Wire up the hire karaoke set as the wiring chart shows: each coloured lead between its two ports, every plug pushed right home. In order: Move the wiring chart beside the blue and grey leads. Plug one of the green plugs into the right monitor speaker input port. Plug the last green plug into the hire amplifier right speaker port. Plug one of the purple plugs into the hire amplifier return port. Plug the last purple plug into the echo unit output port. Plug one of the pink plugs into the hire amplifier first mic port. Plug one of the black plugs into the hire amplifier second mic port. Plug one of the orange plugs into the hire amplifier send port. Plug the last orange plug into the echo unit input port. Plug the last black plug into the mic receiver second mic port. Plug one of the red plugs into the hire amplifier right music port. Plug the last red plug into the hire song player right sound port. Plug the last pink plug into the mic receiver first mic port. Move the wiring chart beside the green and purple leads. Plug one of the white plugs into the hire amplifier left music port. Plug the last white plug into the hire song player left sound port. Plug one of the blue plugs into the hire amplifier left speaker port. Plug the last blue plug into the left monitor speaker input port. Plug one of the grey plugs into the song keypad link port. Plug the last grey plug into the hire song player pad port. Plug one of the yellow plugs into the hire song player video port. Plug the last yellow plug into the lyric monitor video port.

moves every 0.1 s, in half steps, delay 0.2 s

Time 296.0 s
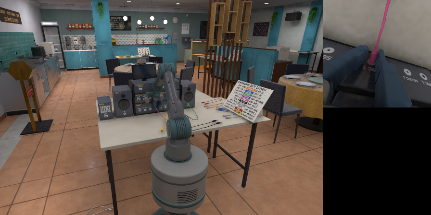C521 R486668672492597522406500466021e508560574

R505476487
R503484492
hold
hold
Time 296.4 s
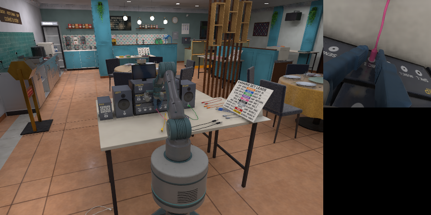C521 R487663670492597523406500466021e509558572

hold
R505482487
R510466474
R518448458499502502500
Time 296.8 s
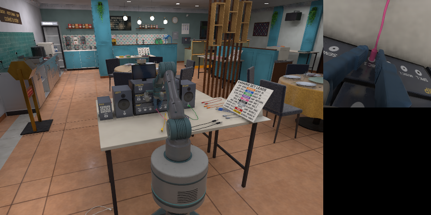C521 R487663670492597522406500466021e509557572

R525442450499504502500
R535444449497508501500
R545452450496512501500
R555462449495516503500
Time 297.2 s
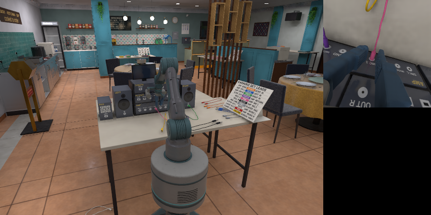C521 R491653661492597523405500468021e511550563

R560468445495520503500
R567470443493520502500
R567470445493520503500
R567472445493522503500
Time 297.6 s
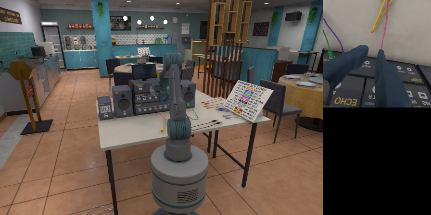C521 R503645650493598521402497480021e517542553

R566472446494522503500
R563474447494522503500
R562474449494520502500
R556474454494518502500
